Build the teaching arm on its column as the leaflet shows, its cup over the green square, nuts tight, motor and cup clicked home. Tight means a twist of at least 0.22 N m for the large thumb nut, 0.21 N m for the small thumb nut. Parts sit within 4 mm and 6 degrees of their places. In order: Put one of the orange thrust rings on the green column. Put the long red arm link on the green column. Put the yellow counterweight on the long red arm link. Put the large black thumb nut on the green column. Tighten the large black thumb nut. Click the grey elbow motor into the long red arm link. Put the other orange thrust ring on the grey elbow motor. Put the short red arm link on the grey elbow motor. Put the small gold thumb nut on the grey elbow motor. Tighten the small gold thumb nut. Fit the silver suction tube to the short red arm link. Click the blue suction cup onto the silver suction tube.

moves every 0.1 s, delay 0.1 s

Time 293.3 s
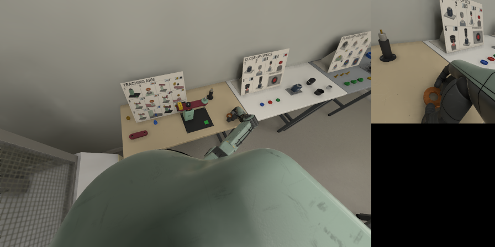C560 R588706386462589525554500584027t522524629i522588631m508553590r487548580e536645286 E466560

Rt500503500i501494498m500500498r500500499
Rt500509499i501490497m500499496r500500496
R500500500t500509499
Rt500510498i501490497m500500496r500500496
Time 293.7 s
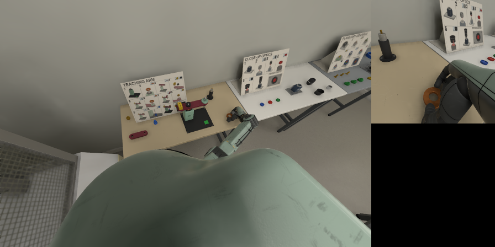C560 R588706387462589525554500584027t522523630i522587630m508552587r487548577e536645286 E466560

Rt501511496i502489496m500500496r500500497
Rm500500496r500500497
Rt501512496i502488496m500500496r500501497
Rm500500496r500501497
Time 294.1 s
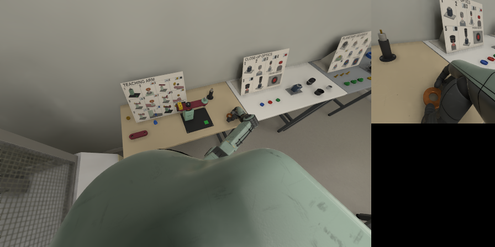C560 R588706387462589525554500584027t522523630i522587630m508552582r487548573e536644286 E466560

R499498500t501513496i502487495m500500496r500501497
R498489500
R495477500t500514496m500501497r500501498
R484470501
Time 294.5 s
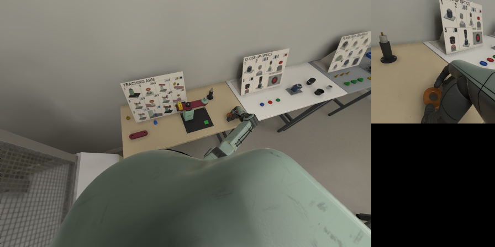C560 R587703386462589525554500584027t522523630i522587630m508552578r487550570e535645285 E466560

R473467501
R467466501m500501499r500501498
R466464502
R466464502
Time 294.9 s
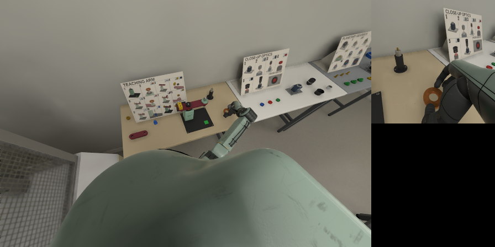C560 R575688387462589525555500584027t522524630i522587630m508554576r487551568e528650282 E466560

R466463502
R465464502
R465463502
R465464502
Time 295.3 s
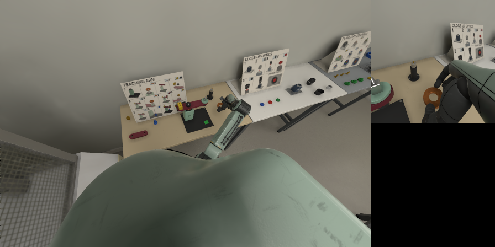C560 R560672388462589525555500584028t521524630i522587630m508554576r487551567e521653281 E466560

R465464502
R466464502
R469467502
R477482502499499500500
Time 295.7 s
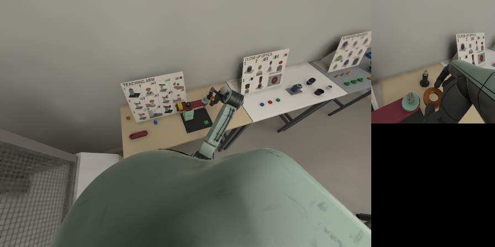C560 R545657388462589525555500584028t521524630i522587630m508554576r487551567e517653283 E466560

R486498501
R494503501
hold
R500499500
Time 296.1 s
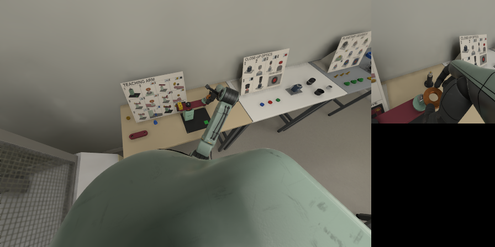C560 R540655389462589524554500584028t521524630i522587630m508554576r487551567e515653284 E466560

hold
R498500500
R493500504
R487501509501500501500
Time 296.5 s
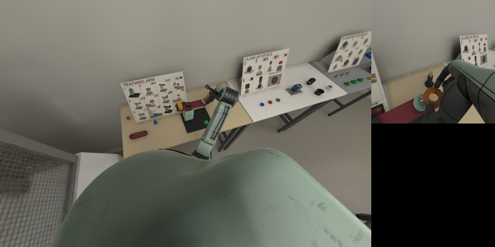C560 R539655389462589524554500584028t521524630i522587630m508554576r487551567e514653284 E466560

R485503510
R486505509
R491508505
R497510501
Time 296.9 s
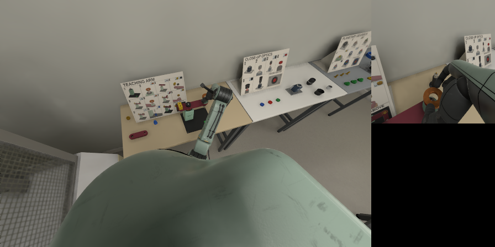C560 R533657393461589525554500584028t521524630i522587630m508554576r487551567e512653285 E466560

R500507499
hold
hold
hold
R500501500
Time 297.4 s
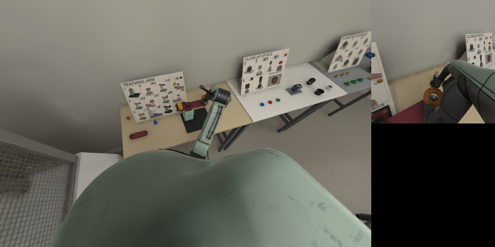C560 R533659393461589525554500584028t521524630i522587630m508554576r487551567e511654284 E466560

R500503500
R500504500
R500504500
R500505500
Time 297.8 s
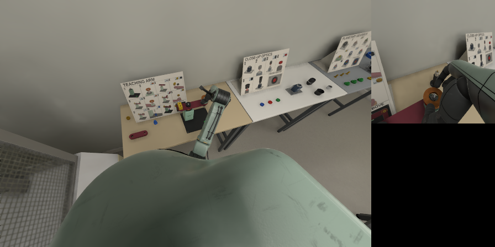C560 R533661393461589525554500584028t521524630i522587630m508554576r487551567e511654283 E466560

R500505500
R500504500
R500504500
R500504499
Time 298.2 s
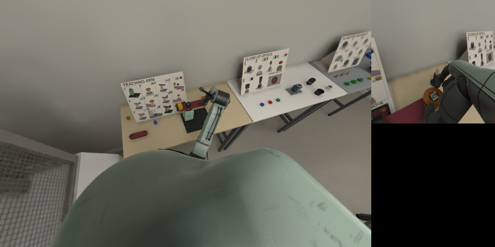C560 R533663393461589525554500584028t521524630i522587630m508554576r487551567e511655283 E466560

R500505499
R500505500
R500505500
R500503500
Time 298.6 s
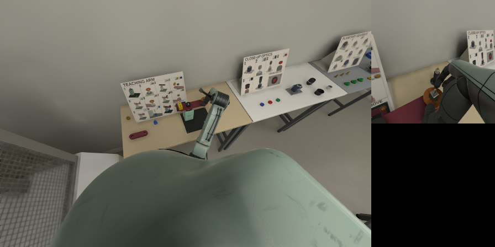C560 R533666393461589525554500584028t521524630i522587630m508554576r487551567e510655282 E466560

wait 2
Rt501507498i501493498
Rt499500500i500499500
Rt500499500i500501500
hold
Rt500498500i500502500
Ri500502500
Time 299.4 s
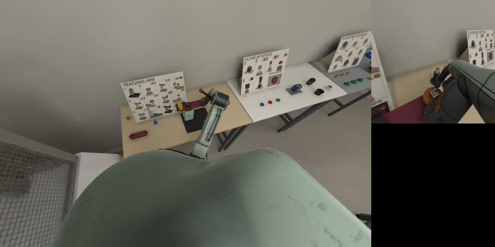C560 R533666393461589525554500584029t522523630i523587630m508554576r487551567e510655282 E466560

R501496499t498496502i499503501
R503487498t499498502i499502502m500499503r500499502
R505479497t499500500m500499507r500498506
R506476496t501502499r500497508
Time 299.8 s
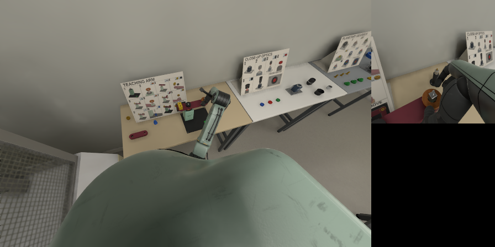C560 R534662393461589525554500584033t521519632i522591632m508553577r487551568e511655282 E466560

R506478496m500500507r500498508
R505482497m500500507r500499506
R503487498m500500506r500500504
hold
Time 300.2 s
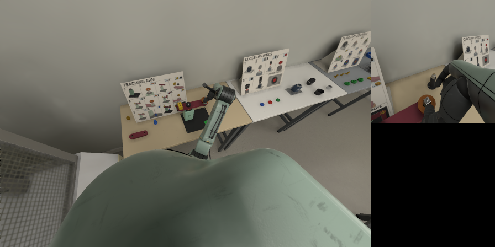C560 R536653391461589525554500584031t522521631i522591632m508553587r487548578e513653285 E466560

Rm500500502r500500502
R500500500
hold
Rt500500501i500501502
Rt500495508i498509510
Rt502483516i497521516
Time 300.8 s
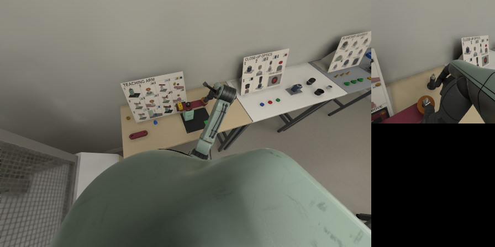C560 R537653391461589525554500584031t522521631i521591633m508553590r487548580e514653286 E466560

Rt500472516i499528513
Rt500472508i500522505
Rt497484501i501509501
Ri501504499
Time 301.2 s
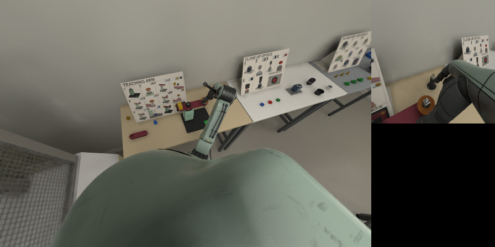C560 R537653391461589525554500584073t522495649i519621649m508553590r487548580e514653286 E466560

Rt498497500i500502500
hold
hold
B499500497
